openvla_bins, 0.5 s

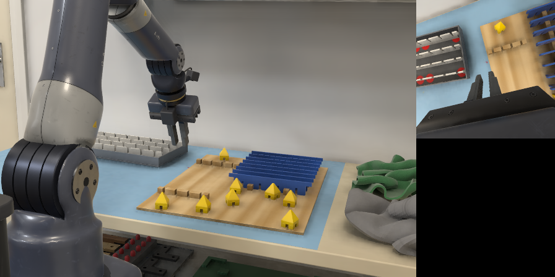R -69 4 1212, 11 79 60, 95 10 -30, 16. Base. Camera 1171, 2 -97 -23

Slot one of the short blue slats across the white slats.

163 134 106 127 195 144 37 128 128 128
